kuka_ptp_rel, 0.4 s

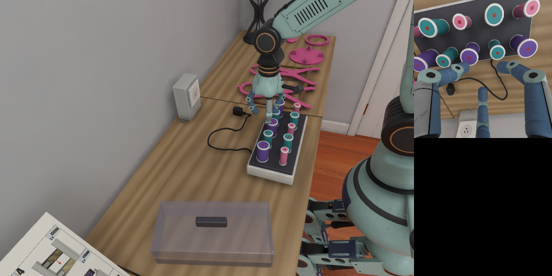R joints 7 -5 124 1 49 -59, 325 -43 170, -1 -1 -100, 63 78 -1, 50, tips 0 -33 147, 29 17 147, -28 16 147. Torso joints 155. Base. Camera 193 627 716, 34 -64 -69, -92 -39 -9

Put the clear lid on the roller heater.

PTP_REL {A1 -7.30, A2 0.38, A3 -0.48, A4 -1.51, A5 -0.05, A6 24.90}
GRIP(49.8)
